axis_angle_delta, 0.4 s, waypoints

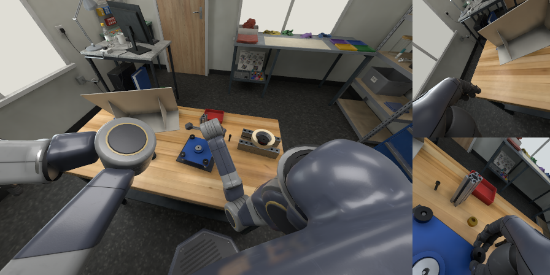R 477 -297 867, -1 0 -100, 70 -72 -1, 20, tips 16 28 124, 24 63 125, 6 64 125, -10 41 58, -21 40 52. L 467 275 1120, 0 0 -100, -100 -1 0, 96, tips 15 12 123, 21 -106 124, 4 -106 125, -13 -107 122, -28 -104 102. Base. Head -30 50. Camera 100 -39 1438, 56 -32 -76, -50 -87 0

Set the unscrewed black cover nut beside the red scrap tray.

right position: 0.1 0.0 -0.1; rotation: 0.00 0.00 1.00 50.8; gripper: 0.5; thumb: 0.0 1.6 -0.4; index: -0.1 -0.7 -0.2; middle: 0.0 -0.6 -0.3; ring: 0.0 0.1 -0.2; little: 0.0 0.1 -0.1
left position: 0.1 0.0 0.0; rotation: 0.83 0.55 0.12 0.1
base: 0.0 0.0 0.0
